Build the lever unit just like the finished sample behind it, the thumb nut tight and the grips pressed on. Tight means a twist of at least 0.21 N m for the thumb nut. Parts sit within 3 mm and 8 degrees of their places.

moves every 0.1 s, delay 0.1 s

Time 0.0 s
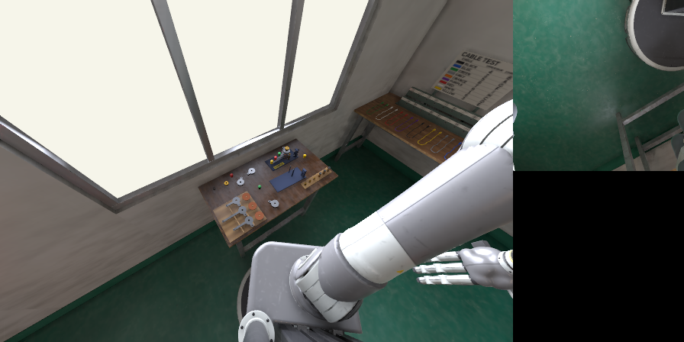C554 R660667261500600500401500511152t500408676i530590678m500590678r470590678e584537280

hold
R500502500
R500506500e500506500
R500512500e499513500
R500517500e499518500
R500522500e501521500
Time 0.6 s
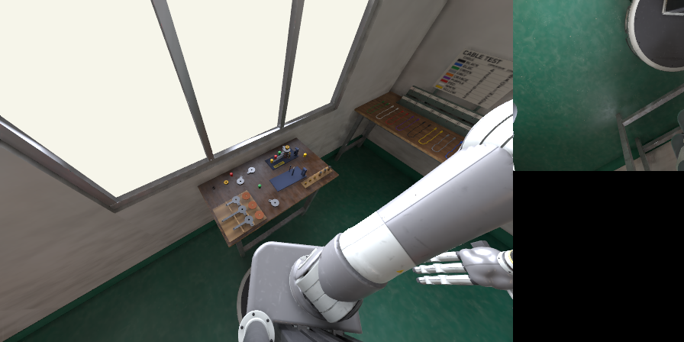C554 R660667261500600500401500511152t500408676i530590678m500590678r470590678e584537280

R500527500e503523501
R500524500e502522501
R500520500e500520500
R499519500e499520500
R500520500e499520500
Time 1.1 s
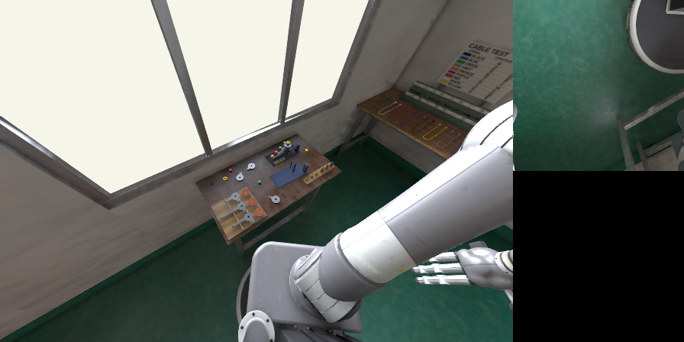C554 R660668261500600500401500511152t500408676i530590678m500590678r470590678e585538281

R500520500e500520500
R500520500e500520500
R500520500e500520500
R500519500e500520500
R500519500e499519500
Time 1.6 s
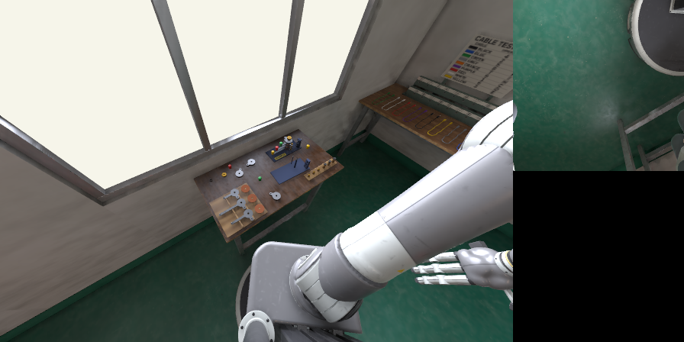C554 R660669261500600500401500511152t500408676i530590678m500590678r470590678e585538281

R500519500e499520499
R500520500e499521499
R500521500e500521500
R500519500e499520500
R500514500e496518498
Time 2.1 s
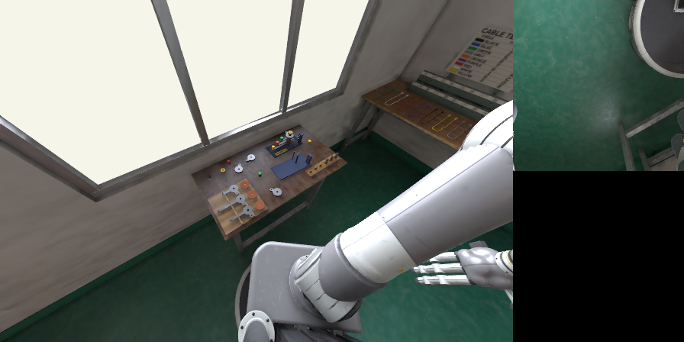C554 R660668260500600500401500511152t500408676i530590678m500590678r470590678e585538280

R500508500e497511498
hold
hold
hold
hold
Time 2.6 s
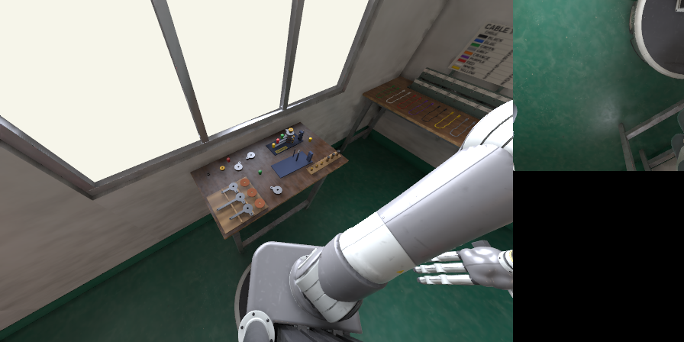C554 R660667261500600500401500511152t500408676i530590678m500590678r470590678e584537280

hold
B500500499
B500500492
B500500482
B500500472
R500500499 B500500463
B500500454
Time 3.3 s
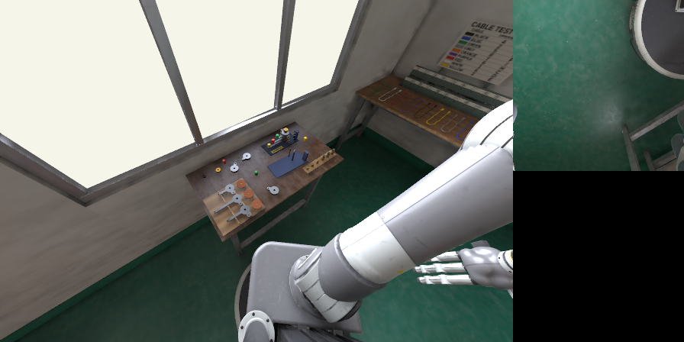C554 R660667261500600500401500511152t500408676i530590678m500590678r470590678e585537279

R500500499 B500500445
B500500438
B500500433
B500500428
B500500424
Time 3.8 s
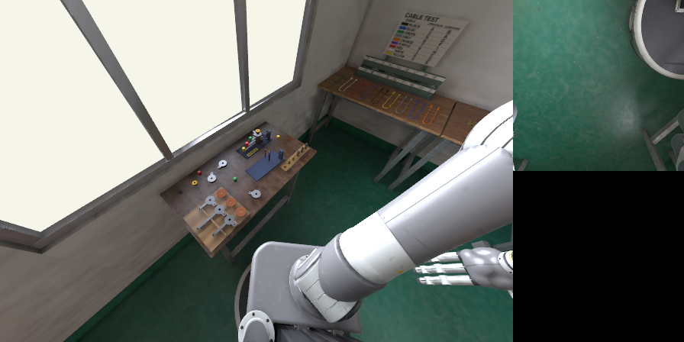C554 R660667260500600500401500511152t500408676i530590678m500590678r470590678e586537279

R500500499 B500500422
B500500421
B500500422
B500500424
B500500427
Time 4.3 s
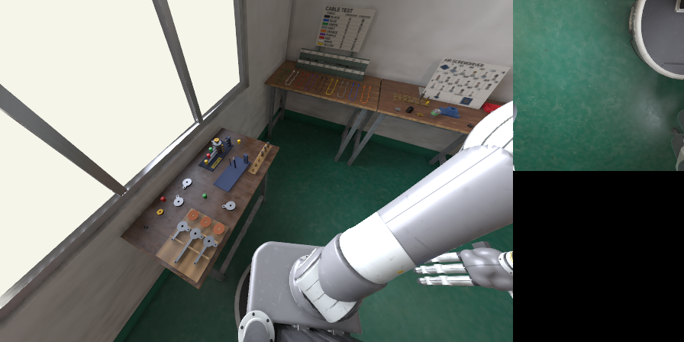C554 R660667260500600500401500511152t500408676i530590678m500590678r470590678e586537279

B500500432
B500500437
B500500444
B500500452
R500500501 B500500462
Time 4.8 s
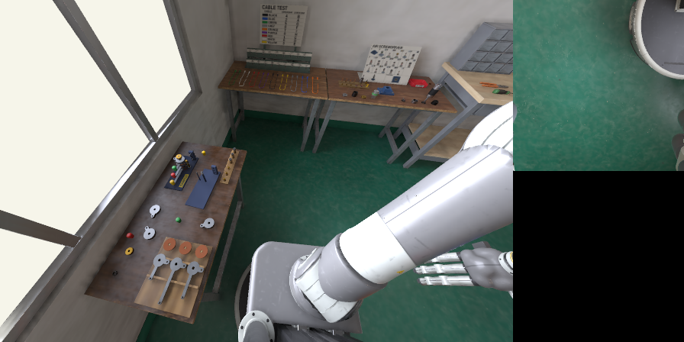C554 R660667260500600500401500511152t500408676i530590678m500590678r470590678e585537279

B500500471
B500500480
R499500501 B500500490
B505500498
B515500501
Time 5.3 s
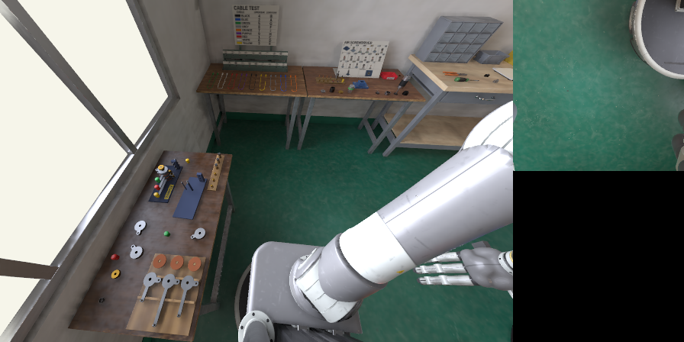C554 R660667261500600500401500510152t500408676i530590678m500590678r470590678e584537281

B529500501
B541500500
B551500500
B557500500
B560500500
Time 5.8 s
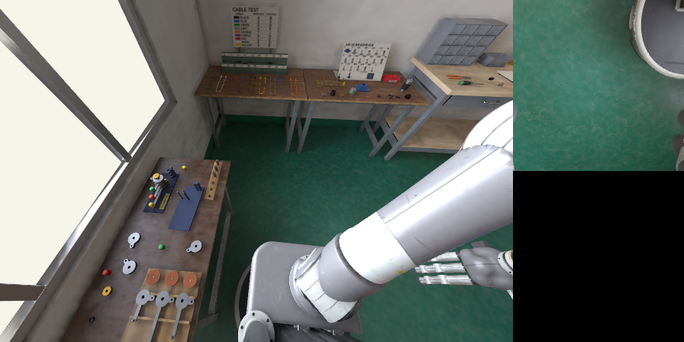C554 R660667261500600500401500511152t500408676i530590678m500590678r470590678e585537283

B560500500
B556500500
B549500500
B540500500
B528500500
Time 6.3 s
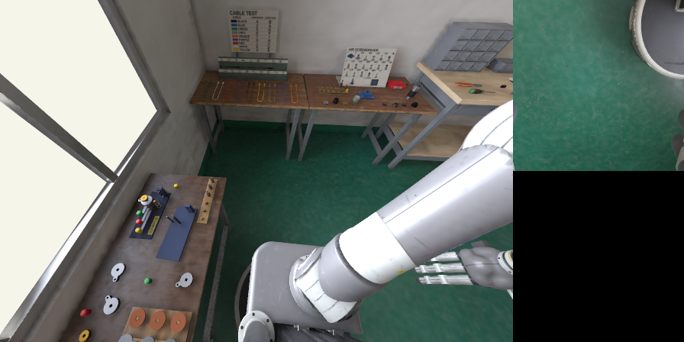C554 R660667260500600500401500511152t500408676i530590678m500590678r470590678e584537281

B515500500
B504500502
B500500507
B500500515
B501500522
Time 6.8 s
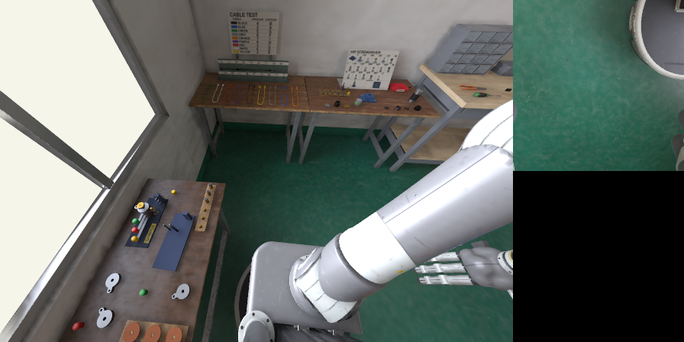C554 R660667260500600500401500511152t500408676i530590678m500590678r470590678e584537281

R500500502 B502500529
B502500535
B503500542
B503500548
B504500554
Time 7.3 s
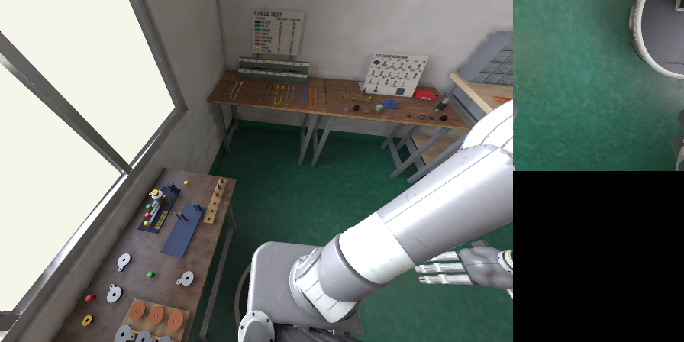C554 R660667261500600500401500511152t500408676i530590678m500590678r470590678e583537281

B504500559
B505500563
B505500568
R499500501 B505501572
B505501575
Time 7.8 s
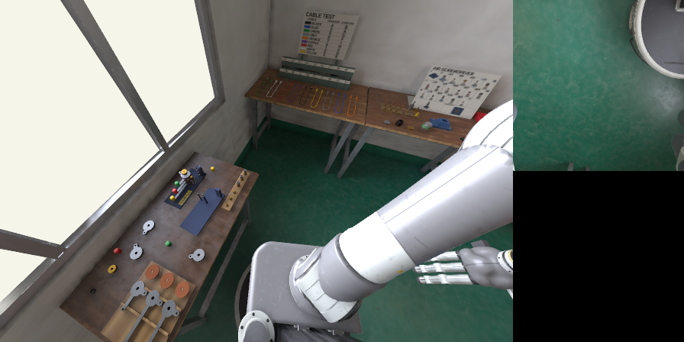C554 R660667261500600500401500511152t500408676i530590678m500590678r470590678e583537282

B506501578
B506501580
B506501581
B506501582
B506501582
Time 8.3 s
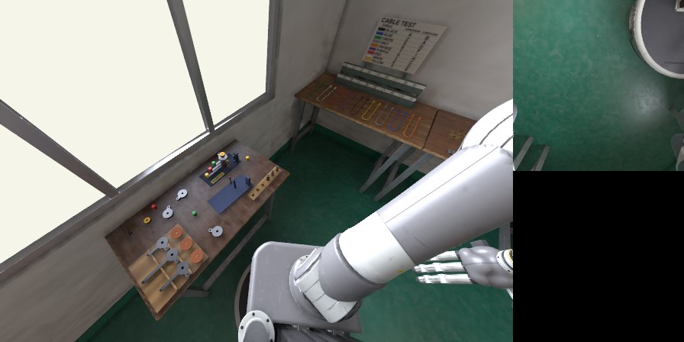C554 R660667261500600500401500511152t500408676i530590678m500590678r470590678e583537282

B506501582
B505501581
B505501580
B505501577
B506501575
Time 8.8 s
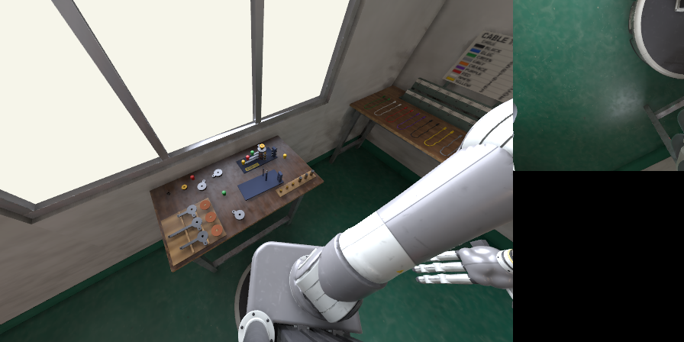C554 R660667261500600500401500511152t500408676i530590678m500590678r470590678e583537282

B505501571
B505501568
B504501563
B504501558
B503501553
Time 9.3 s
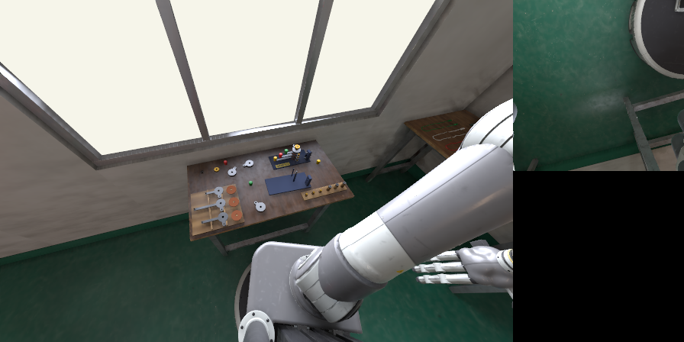C554 R660667261500600500401500511152t500408676i530590678m500590678r470590678e583537281

R500499499 B503501547
B503501541
B502501535
B502501528
R500500499 B501501522
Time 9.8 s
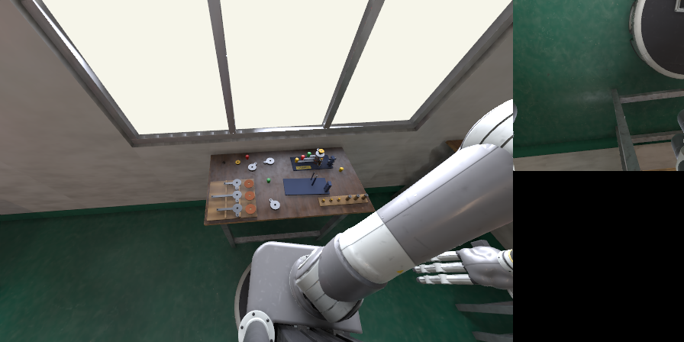C554 R660667261500600500401500511152t500408676i530590678m500590678r470590678e584537281

B501501514
R500500499 B500501507
hold
hold
R500500500
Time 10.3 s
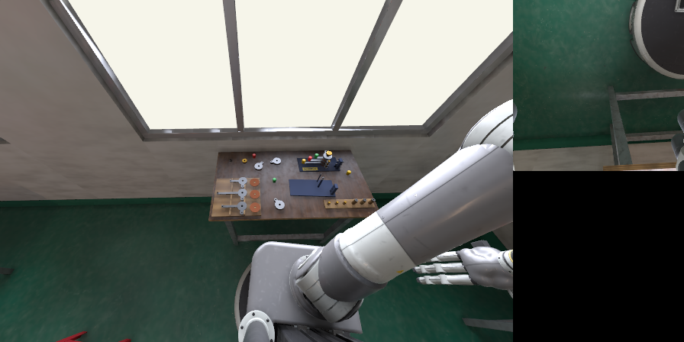C554 R660667261500600500401500511152t500408676i530590678m500590678r470590678e584537280

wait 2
B500500500
Ri500503499r500503499
Ri500513494r500513494
Ri500520490r500520490
Ri500528483r500528483
Ri500521485r500521485
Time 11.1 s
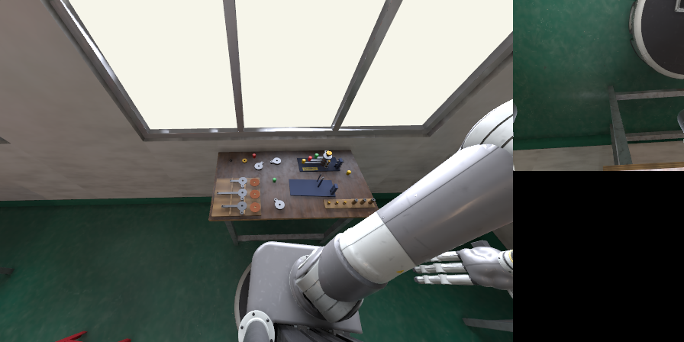C554 R660667261500600500401500511152t500407676i530611668m500590678r470611668e584537280

Ri500511491r500511491
Ri500505496r500505496
hold
Rt500501500i500507494r500507494
R499500502500499500500
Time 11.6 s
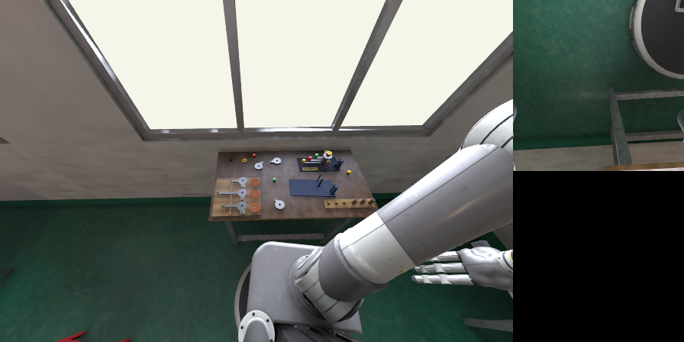C554 R660667261500600500401500511152t500408676i530622660m500590678r470622660e584537280

R498500506500497500500m500499500
R495499513500493500500t500503501i500501499m500495502r500501499
R492499520500489500500t500510504i500497502m500484505r500497502
R490499527500486500500t500502501i500500499m500498501r500500499
R489500532500484500500t500510504i500497502m500485504r500497502
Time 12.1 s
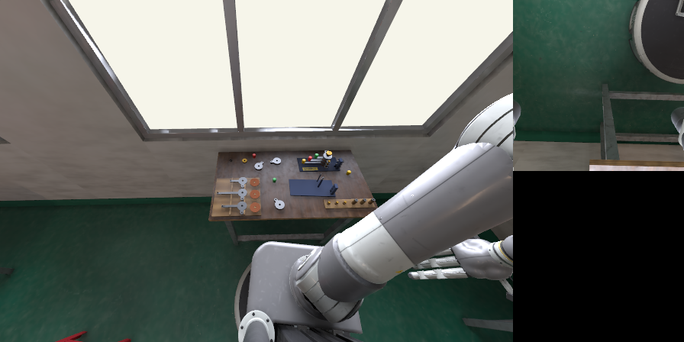C554 R657666269500600500400500494144t500413678i530622659m500580682r470622659e580536281

R488500534500482500500t500499498i500503498m500505497r500503498
R488500534500482500500t500500498m500504497
R488499535500482500500m500506496
R487500534500482500500t500501498m500501498
R487500534500482500500t500504499m500498499
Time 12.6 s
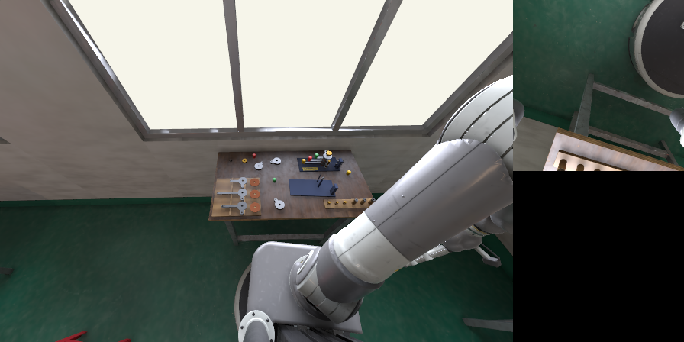C554 R650666288501600500408501460144t500415677i530625657m500582679r470625657e574534283

R488499534500482501500t500505499m500497499
R488499535501482501500t500504500m500496500
R488499535501482500500t500503500m500496500e495499501
R488499534500482500500t500502500m500495500e496499502
R487499534500483500500t500503500m500495500
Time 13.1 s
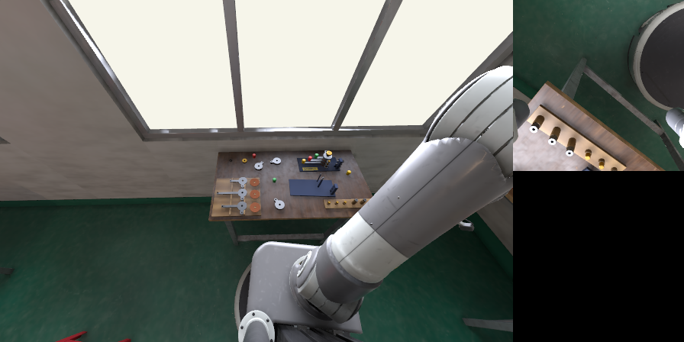C554 R644666308500600500428500431133t500421676i530625657m500577678r470625657e571534285

R488499534501482500500m500495500
R488499534501482500500t500504500m500495500
R488499534500482500500m500495500
R489499535500482500500t500504500m500495500
R488500535500482500500t500508500m500495500
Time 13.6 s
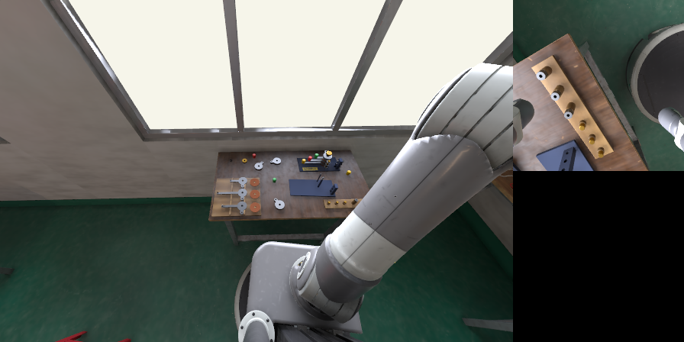C554 R637666327501600500456500410120t500425676i530625657m500569678r470625657e569535290

R488500535501482500500t500506501i500498501m500489501r500498501
R488499535501482500500t500514501i500495504m500476500r500495504
R488499535500482500500t500502499i500501499m500497500r500501499
R489499532500484500500t500500499m500504499
R490499528500486501500t500501499i500505496m500508500r500505496
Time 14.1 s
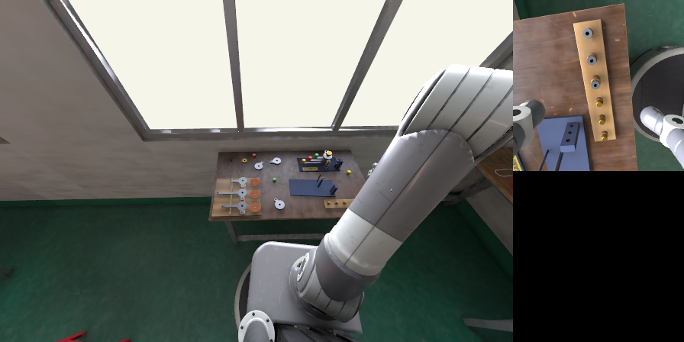C554 R631665346500600500488500401101t500434676i530620661m500558678r470620661e569538296

R492499521501489500500t500504499i500505496r500505496
R495500513501493500500m500501500
R497500507501496500500
hold
R500500500500500500500
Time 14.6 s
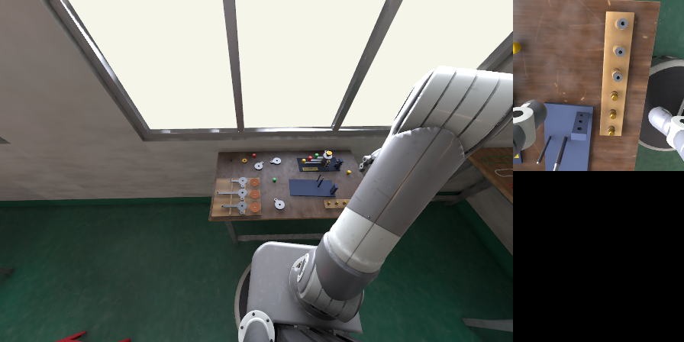C554 R628665353500600500501500400100t500438676i530623659m500561678r470623659e569539298

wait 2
R499500500500499500500
R498500501500497500500
R496500501500494500500
R494500501500490500500
R491500501500486500500
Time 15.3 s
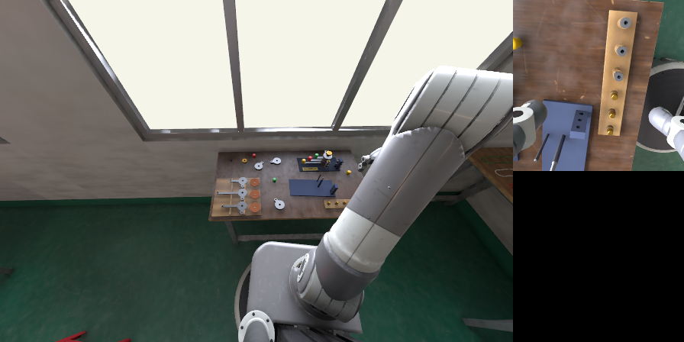C554 R627665353500600500508500400100t500438676i530623659m500561678r470623659e568538298

R489500502500484500500
R489500502500483500500
R489500502500482500500
R489500502500482501500
R488501502500482500500e502498494
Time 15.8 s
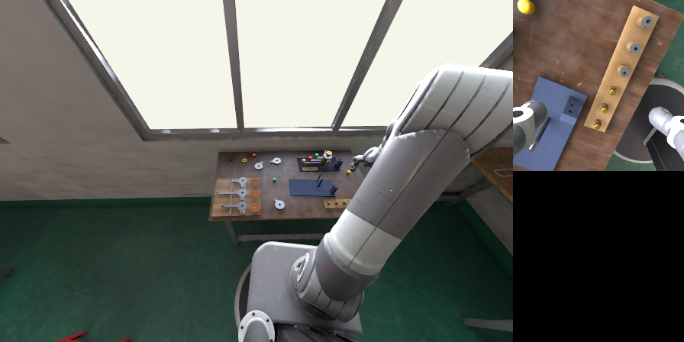C554 R621665354500600500539500408100t500438676i530623659m500561678r470623659e567537296

R488501503500482500500
R489500502500483500500
R488500502500483500500
R488500502500482500500
R488500502500482501500
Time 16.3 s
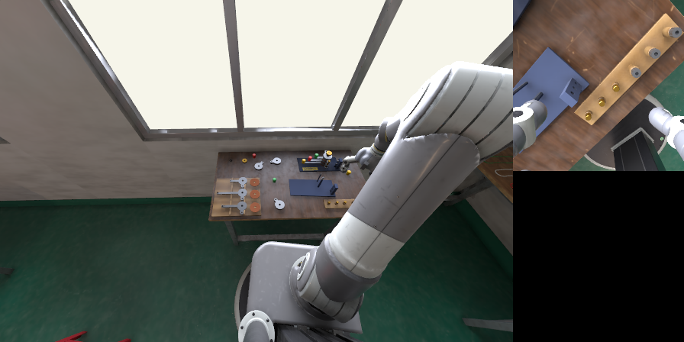C554 R615666356500600500568500427100t500438676i530623659m500561678r470623659e567536293

R489501502500483501500
R489501502500483500500
R489500502500482500500
R489500502500482500500
R489500502500483500500
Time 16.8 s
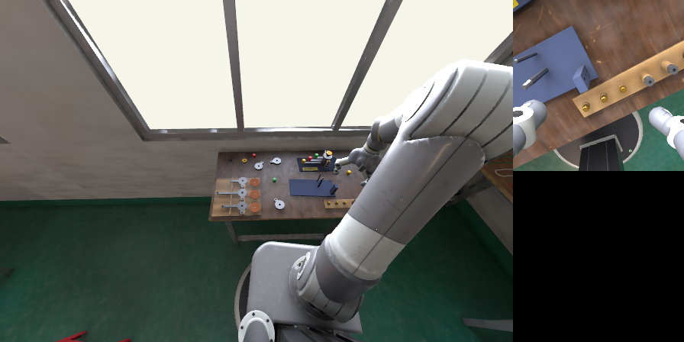C554 R608666357500600500589500455100t500438676i530623659m500561678r470623659e566535292

R489500502500483500500
R489500502500482500500
R489500502500482500500
R488501502500483501500
R488501502500483501500
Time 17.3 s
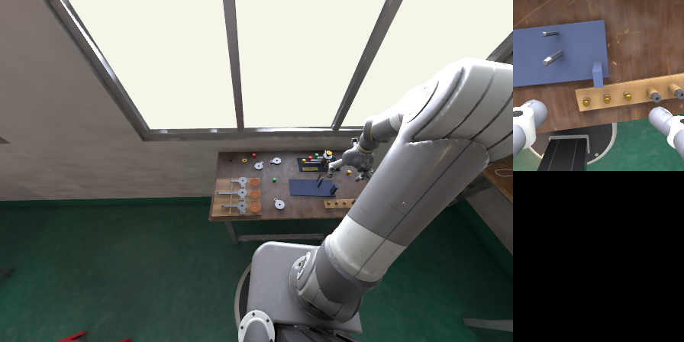C554 R602666358500600500599500488100t500438676i530623659m500561678r470623659e565534291

R489501502500482500500
R489500502500482500500
R488500502500483500500
R489500502500483500500
R489500502500482500500
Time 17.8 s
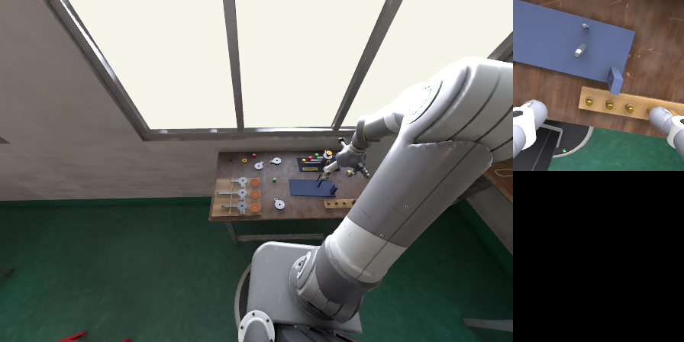C554 R596666359500600500598500522100t500438676i530623659m500561678r470623659e564533290

R489500502500482500500
R488501502500483500500
R489501502500483500500
R489500502500483500500
R489500502500482500500
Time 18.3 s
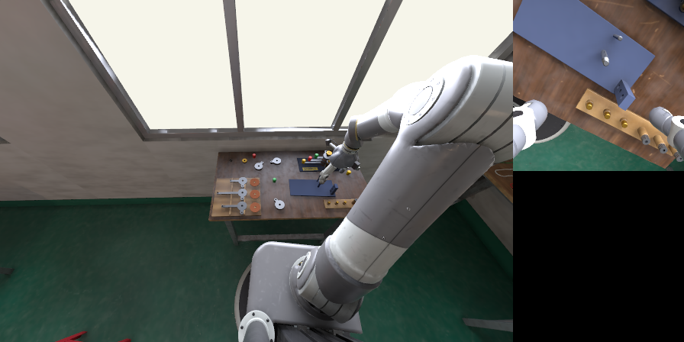C554 R589667360500600500584500554100t500438676i530623659m500561678r470623659e564533289

R489500502500482500500
R489500502500483501500
R489500502499483501500
R488501502499482500500
R488501503500482500500e503500499
